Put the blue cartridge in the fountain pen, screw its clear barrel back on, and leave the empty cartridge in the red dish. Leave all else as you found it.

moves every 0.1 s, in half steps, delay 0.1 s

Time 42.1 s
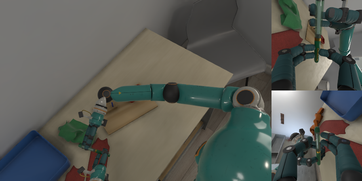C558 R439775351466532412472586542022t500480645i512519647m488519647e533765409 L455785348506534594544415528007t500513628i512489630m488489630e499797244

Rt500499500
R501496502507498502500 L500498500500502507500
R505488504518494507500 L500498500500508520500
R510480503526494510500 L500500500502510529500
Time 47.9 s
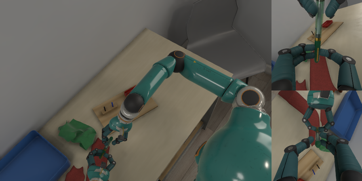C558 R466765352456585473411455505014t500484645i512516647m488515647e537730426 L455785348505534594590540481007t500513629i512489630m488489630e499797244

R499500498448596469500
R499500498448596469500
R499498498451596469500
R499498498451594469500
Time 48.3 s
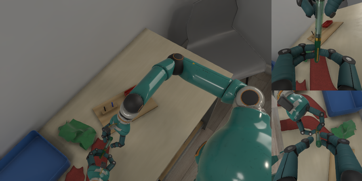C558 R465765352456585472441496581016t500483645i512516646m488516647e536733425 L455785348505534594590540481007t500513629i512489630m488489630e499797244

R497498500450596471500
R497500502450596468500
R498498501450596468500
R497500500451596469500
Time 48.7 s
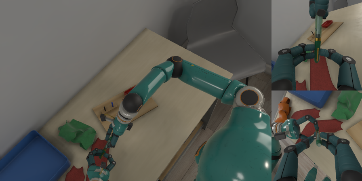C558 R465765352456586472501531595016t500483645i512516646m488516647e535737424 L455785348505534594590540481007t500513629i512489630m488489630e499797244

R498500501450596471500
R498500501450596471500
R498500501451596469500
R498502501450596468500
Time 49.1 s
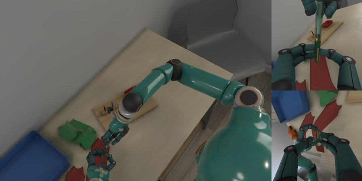C558 R465765352456585472572552545016t500483645i512516646m488516647e535741423 L455785348505534594590540481007t500513629i512489630m488489630e499797244

R500500503448596469500
R500500503450596471500
R501500502451594469500
R501502502451594469500
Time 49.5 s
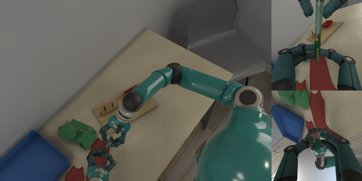C558 R464765352456585471588535468016t500483645i512516646m488516647e534745422 L455785348505534594590540481007t500513629i512489630m488489630e499797244

R501504502450596468500
R501502502448596469500
R503502500450596468500
R503500500451596469500
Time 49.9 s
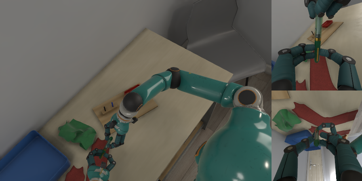C558 R465765353455585471546494412016t500483645i512516646m488516647e534751419 L455785348505534594590540481007t500513629i512489630m488489630e499797244

R502502499451596469500e496534478
R500502500454590473500
R500502500471556482500
R500498500490520493500
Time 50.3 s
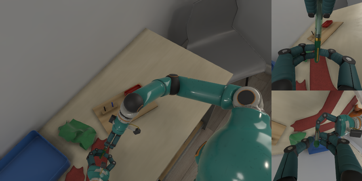C558 R465766353455585472480460411016t500483645i512516646m488516647e533757415 L455785348505534594590540481007t500513629i512489630m488489630e499798244

hold
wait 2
R502502503498498501500t500502499i500499499m500498499
R502502506497494502500t500505499i500497499m500496499
R502502506498494501500t500505500i500496500m500495500
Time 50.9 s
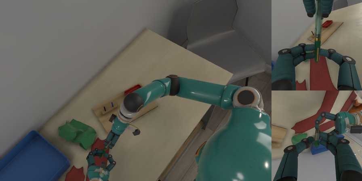C558 R465766353455585472477458412015t500483645i512516646m488515646e533758415 L455784348505534594590540481007t500513629i512489630m488489630e499797244

R501500502501494502500i500497501
Rt500503501i500497501m500496501
R500500500505490504500t500499500i500496500m500501500
R498498501521460514500i500495500
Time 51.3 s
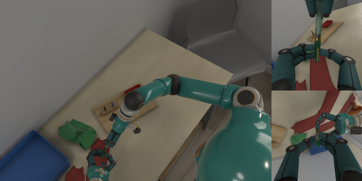C558 R466766353455584470480458412008t500487646i512513647m488512647e534759416 L455785348505534594590540481007t500513629i512489630m488489630e499797244

R497498500540428525500i500495500
R497498500547412532500i500495500
R497500500549408531500t500501500i500499500m500499500
R498498501550408532500t500505499i500498499m500496499
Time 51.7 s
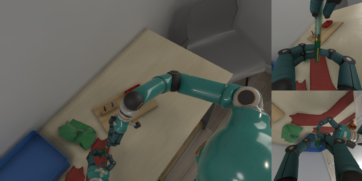C558 R465766353455584470519476405007t500486645i512508647m488513647e535754419 L455785348505534594590540481007t500513629i512489630m488489630e499797244

R499498498548408533500t500506498i500497498m500495498
R499498498548408533500m500495498
R500498497549408531500t500505498
R500498497549408531500m500495499
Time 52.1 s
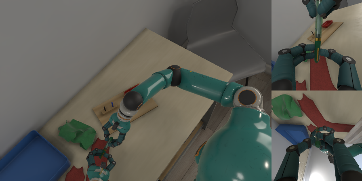C558 R465765353455584470581523445004t500488645i512506646m488512646e535749422 L455784348505534594590540481007t500514629i512489630m488489630e499797244

R500498497548406533500
R500498497548406533500
R502498499548408533500
R502500499550408532500
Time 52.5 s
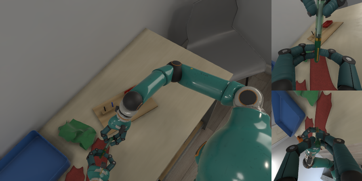C558 R465765353456584470584551519003t500488645i512506646m488511647e535744423 L455784348505534594590540481007t500514629i512489630m488489630e499797244

R503500498550408532500
R503500498548408533500
R503500498547408532500
R503500500549408531500
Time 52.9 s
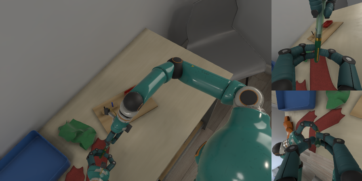C558 R465765352455584470535547581003t500488645i512506646m488511647e536739425 L455784348505534594590540481007t500514629i512489630m488489630e499797244

R503500500550408532500
R503500500548408533500
R503500500547408532500
R504500502547408532500
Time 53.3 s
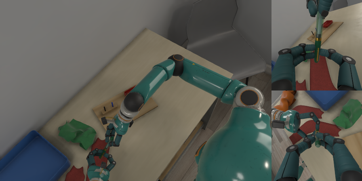C558 R466765352455584470465514593003t500488645i512506646m488511647e537736426 L455785348505534594590540481007t500514629i512490630m488489629e499797244

R502500503550408532500
R501500502550406532500
R501500502550406532500
R501500504548408533500
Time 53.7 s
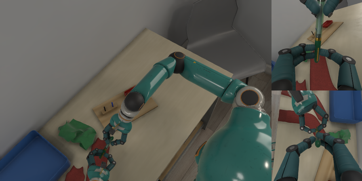C558 R466765352456585470416472547003t500488645i512506646m488511647e537733427 L455784348505534594590540481007t500514629i512489630m488489629e499797244

R501500504548408533500
R500500503549408531500
R500498503545414529500t500503499i500499500
R498498501527446519500t500501500m500499500 Li500510494m500510495
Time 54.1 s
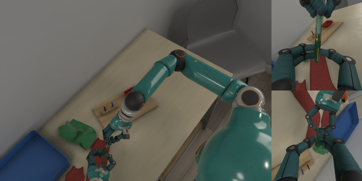C558 R466766353456584470419448472003t500488645i512506646m488511647e538730428 L455784348505534594590540481007t500514629i512489630m488489629e499797244

Rt500499500i500501500m500501500
R500500500500500500500t500498500i500502500m500502500 L500500500
R500500500495512496500t500497500i500504500m500504500
R502500499478542484500t500496500i500504500m500504500
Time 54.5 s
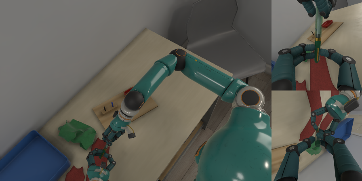C558 R466765353455584470433446448006t500487646i512507646m488512647e538730428 L455784348505534594590540481007t500514629i512489630m488489629e499797244

R502500499459574473500t500498500i500504500
R500500497452592467500
R500500497452594467500i500501500
R500500497450596468500i500503500
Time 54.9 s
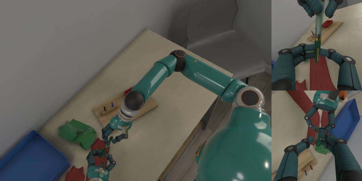C558 R466765353456584470412453499013t500484645i512512646m488516647e538732428 L455785348505534594590540481007t500514629i512489630m488489630e499797244

R500500497449596466500i500503500
R499498498449594466500
R497500500449594466500i500502500
R497498500450596468500t500499500
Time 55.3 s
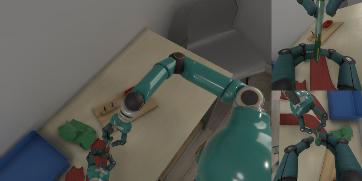C558 R466765353456584470424482562014t500484645i512514646m488517647e537734427 L455784348505534594590540481007t500514629i512489630m488489630e499797244

R497498500452596467500m500499499
R499498498452594467500
R499500498449594466500
R498500501449594466500
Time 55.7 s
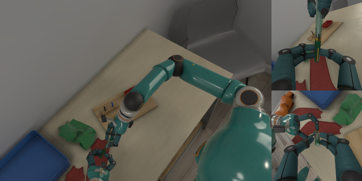C558 R466765352456584470484525595015t500483645i512515646m488516647e536737425 L455784348505534594590540481007t500514629i512489630m488489630e499797244

R497500502450594468500
R498500501452596467500
R498500501450596465500
R498500501449594466500
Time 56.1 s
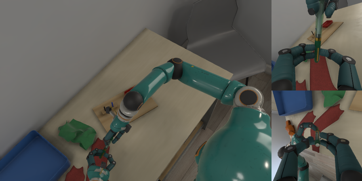C558 R465765353456584470561553559015t500483645i512516646m488515646e536741424 L455784348505534594590540481007t500514629i512489630m488489630e499797244

R500502503450594468500
R500502503450594468500
R498500501452596467500
R498500501450596465500
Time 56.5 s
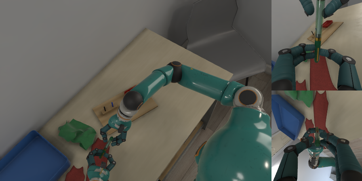C558 R465765353456584470589545494015t500483645i512516646m488515646e535746423 L455784348505534594590540481007t500514629i512489630m488489630e499797244

R501500502449594466500
R504502502450594468500
R503502500450594468500
R502502499450594465500
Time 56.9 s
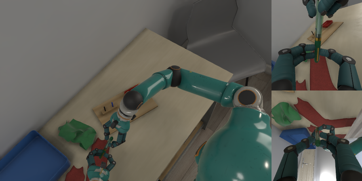C558 R465765353455584470560503420015t500483645i512516646m488515646e535751421 L455784348505534594590540481007t500514629i512489630m488489630e499797244

R501502502450594465500
R501502502450596468500
R503502500454590470500e497534477
R502500499470556480500
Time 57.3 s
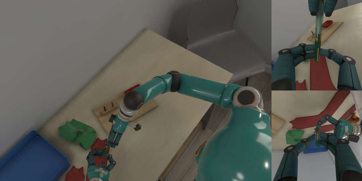C558 R465766354455584470491462408015t500483645i512516646m488515646e535756418 L455784348505534594590540481007t500514629i512489630m488489630e499797244

hold
hold
R500500500500500500500
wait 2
R500500500501498502500t500505500i500496500m500496500
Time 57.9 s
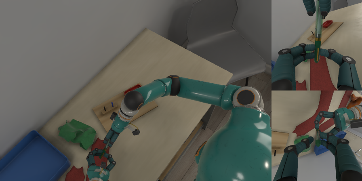C558 R466766354455584470466452419015t500483645i512516646m488515646e534759415 L455784348505534594590540481007t500514629i512489630m488489630e499797244

R500502500501496502500
R500502500503496500500t500505500i500496500m500496500
R500502500505490504500t500505500i500495500m500496500
R500500500522460516500t500505500m500496500
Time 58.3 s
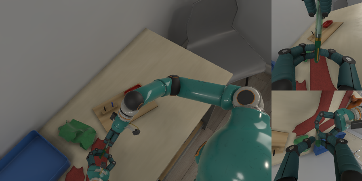C558 R466766354455584470468453418008t500487646i512512646m488512646e534759415 L455785348505534594590540481007t500514629i512489630m488489630e499797244

R498500501541426527500t500501500i500499500m500499500
R497498500550410532500t500504498i500498499m500498499
R497498500550406532500t500505497i500497498m500497498
R499498498550406532500t500507497i500494498m500495498
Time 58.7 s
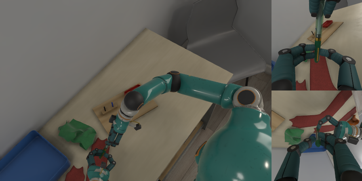C558 R465766354455584470515474405005t500489646i512511647m488511647e535755419 L455784348505534594590540481007t500514629i512489630m488489630e499797244

R499498498550406535500
R500498500550404535500
R500498500551404534500
R499498498551406534500
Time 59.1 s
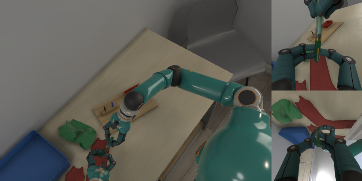C558 R465765353455584469575518437003t500490645i512510647m488510646e535749422 L455784348505534594590540481007t500514629i512490630m488489630e499797244

R500498497551406534500
R502498499551406534500
R500498497550406532500
R500498497550406532500
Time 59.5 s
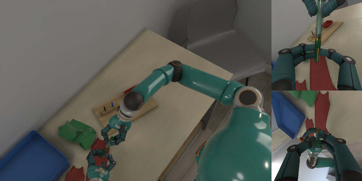C558 R465765353455584470588548500003t500490645i512510647m488510646e536744424 L455784348505534594590540481007t500514629i512490630m488489630e499797244

R502500499550406535500
R503500500550406535500
R504500499551406534500 Lt500487491m500509495
R503498498551406534500
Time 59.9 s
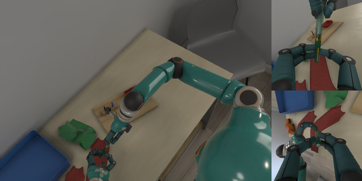C558 R465765353455584469549552570003t500490645i512510647m488510646e536740425 L455784348505534594590540481007t500514629i512490630m488489630e499797244

R503500500551406534500
R503500500550406532500
R503500500550406532500
R501500502551404534500
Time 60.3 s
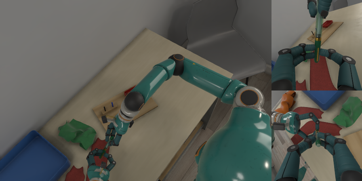C558 R466765352455584469469518594003t500490645i512510647m488510646e537736426 L455784348505534594590540481007t500514629i512489630m488489630e499797244

R501500502550404535500
R501500502548406533500
R502500503551406534500
R501500504551406534500
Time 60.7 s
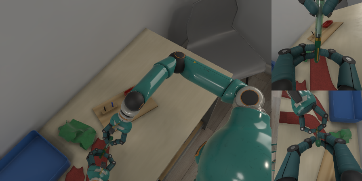C558 R466765353456584469417475550003t500490645i512510647m488510646e538733427 L455784348505534594590540481007t500514629i512489630m488489630e499797244

R500500503551406534500
R500500503551406534500
R500498503547412532500t500504498i500497498m500497499
R500498503529446518500t500501500i500499500m500499500
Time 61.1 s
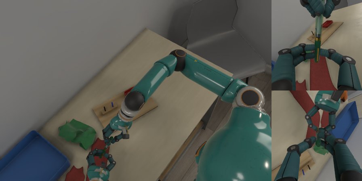C558 R466766353455584470415449483003t500490645i512510647m488510646e538730428 L455784348505534594590540481007t500514629i512489630m488489630e499797244

R501500502509482505500t500499500i500501500m500501500
R500500500500500500500t500498500i500502500m500502500
R500500500495510496500t500497500i500503500m500504500
R502498499478542484500t500496500i500504500m500505500
